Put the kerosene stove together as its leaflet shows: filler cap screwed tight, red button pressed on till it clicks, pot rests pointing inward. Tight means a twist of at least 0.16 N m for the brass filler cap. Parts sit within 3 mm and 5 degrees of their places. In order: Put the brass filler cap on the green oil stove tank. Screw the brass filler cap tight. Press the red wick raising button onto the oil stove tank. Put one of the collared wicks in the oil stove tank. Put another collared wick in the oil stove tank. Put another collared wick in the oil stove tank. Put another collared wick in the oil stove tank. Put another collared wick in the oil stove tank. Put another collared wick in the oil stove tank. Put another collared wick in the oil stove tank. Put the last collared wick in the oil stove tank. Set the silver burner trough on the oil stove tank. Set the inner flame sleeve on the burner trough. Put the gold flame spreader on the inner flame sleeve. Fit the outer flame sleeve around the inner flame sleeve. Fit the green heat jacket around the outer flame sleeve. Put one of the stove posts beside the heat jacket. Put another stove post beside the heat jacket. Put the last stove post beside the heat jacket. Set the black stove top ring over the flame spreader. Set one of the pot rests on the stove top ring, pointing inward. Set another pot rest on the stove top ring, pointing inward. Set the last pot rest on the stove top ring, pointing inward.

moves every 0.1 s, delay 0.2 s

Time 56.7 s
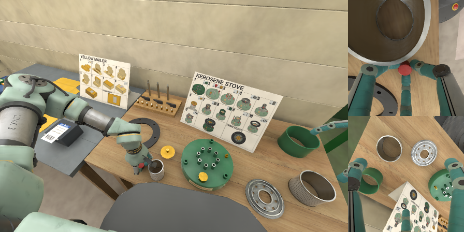C545 R613586298500600500402500522142t500418647i571541647m429541647e641542235 L461654324500600500491500400022t500517647i518489647m483490647e401557329

L499498499t500479488i474515483m526515482
L500491499
L501480500t500481489
L505465506m525514484
L511453514
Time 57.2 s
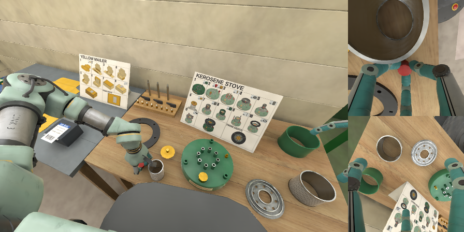C545 R613586298500600500402500522142t500418647i571541647m429541647e641542235 L461652324500600500491500400018t500515646i516491646m484491646e401556329

L519452525500501500500
L528457535
L534468543500502500500
L538477548500502500500
L540485550500502500500
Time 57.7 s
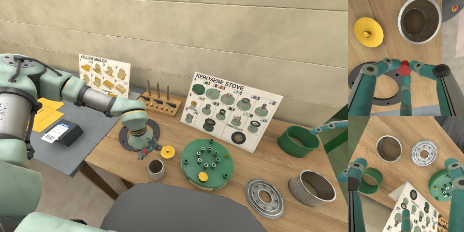C545 R613586298500600500402500522142t500418647i571541647m429541647e641542235 L470634335500600500490500401018t500515646i516491646m484491646e407543331

L541490550500502500500
L544493547500502500500
L548494543501502500500
L554494535501502500500
L558494526501503499500
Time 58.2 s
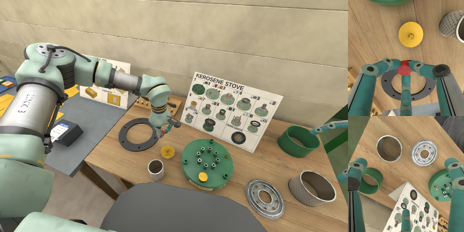C545 R613586298500600500402500522142t500418647i571541647m429541647e641542235 L489630356500600499487499401018t500515646i517491646m484491646e427542337

L562493513
L563493501501503499500
L563493489501503500500t500482490i474513483
L561494479
L558494471500502500500
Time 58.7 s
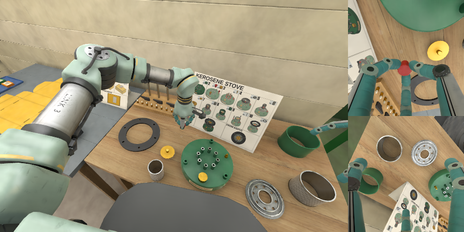C545 R613586298500600500402500522142t500418647i571541647m429541647e640542234 L515627361500600500483500402018t500515645i517491646m484491646e452544339

L556494465500502499500
L553494460500502499500
L550495457501502499500
L548496455501502500500
L546498454500502500500
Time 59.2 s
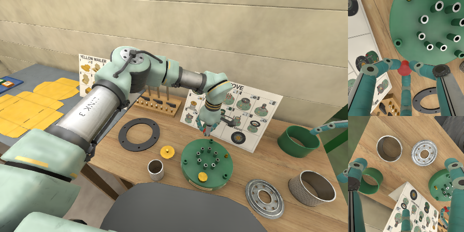C545 R613586298500600500402500522142t500418647i571541647m429541647e640542235 L539626346500600500480500402018t500515645i516490646m484491646e473544334

L541504457500502500500
L534512462m526513484
L522516475500501499500
L511517486
L503511495
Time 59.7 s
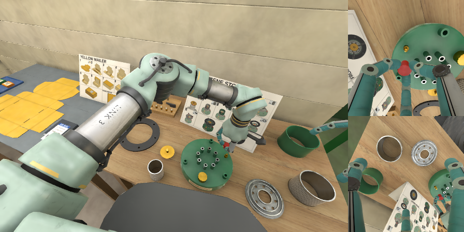C545 R613586298500600500402500522142t500418647i571541647m429541647e640542235 L556629329500600500477500403018t500514645i516490646m484491646e489547328

hold
hold
L499499499
hold
hold
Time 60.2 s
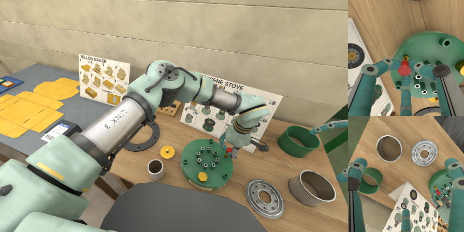C545 R613586298500600500402500522142t500418647i571541647m429541647e640542235 L557632328500600500477500403018t500514645i516490646m484491646e490549327

L498499499
L497501498
hold
hold
L499500499i473512483m526512484
L499502499
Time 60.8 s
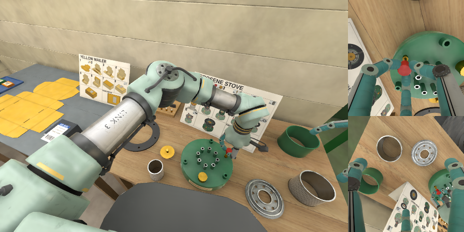C545 R613586298500600500402500522142t500418647i571541647m429541647e640542235 L557632328500600500477500403018t500514645i516490646m484491646e490549327

L499503499
L498503499
L498504499
L498505499
L499505499
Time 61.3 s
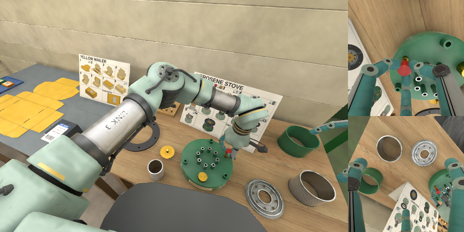C545 R613586298500600500402500522142t500418647i571541647m429541647e640542235 L557634328500600500477500403018t500514645i516490646m484491646e490550327

L499505498
L499505499
L499506499
L499506499t500483491i473513482m527512483
L499506499
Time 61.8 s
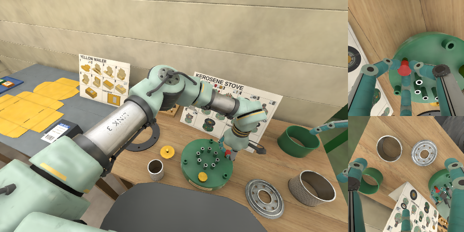C545 R613586298500600500402500522142t500418647i571541647m429541647e640542235 L557637328500600500477500403018t500514645i516490646m484491646e490553327

L499504499
hold
L499503499
hold
hold
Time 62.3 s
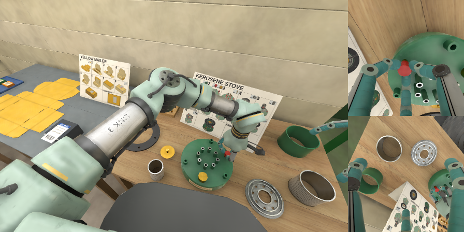C545 R613586298500600500402500522142t500418647i571541647m429541647e640542235 L557638328501600500477500403018t500514645i516490645m484491646e491553327

L499501499
L499499499
L499498499
L499496499
hold
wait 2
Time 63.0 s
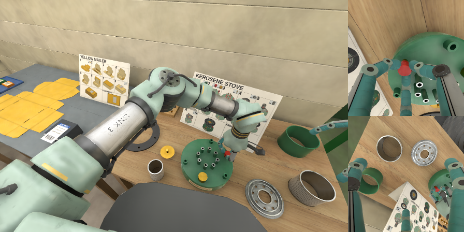C545 R613586298500600500402500522142t500418647i571541647m429541647e640542235 L557638328500600500477500403018t500515646i516490645m484491646e490553327

L499496499t500491496i486506493m515506493
Lt500500499i499500500m501500500
L499495499t500501500i501499500m499499500
Lt500502500i502499500m498499500
L499496499t500503500i503498499m498498499
L498496499t500509500i506497500m495497499
L498489499m495497500
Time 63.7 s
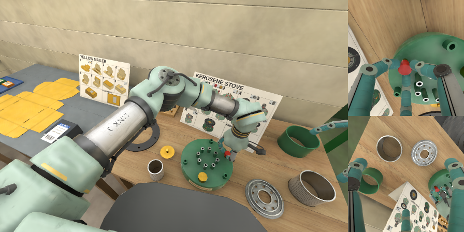C545 R613586298500600500402500522142t500418647i571541647m429541647e640542235 L557637328501600500477500403023t500517646i518489646m481490647e490552327

L497481500t500501501i499501501m502501501
L492472502500497500500t500493498i494504498m507504498
L483470505500493500500t500498500i499501500m502501500
L468477511500485500500t500497499i496502499m505503498
L453488517500478500500t500491496i488507495m512507494
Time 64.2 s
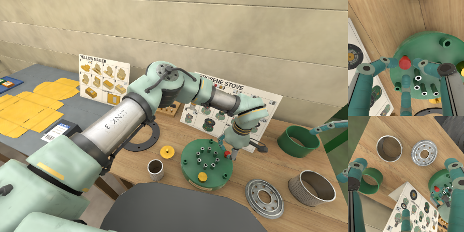C545 R613586298500600500402500522142t500418647i571541647m429541647e640542235 L556630329500600500479500402025t500520646i519489645m482490646e487546328

L439497523500472500500t500500501i499500500m501500500
L430501526500468501500t500494498i493504497m507504497
L426503527500466501500t500506503i506497504m493496504
L426503527500465500500
L427503527500465500500t500506502
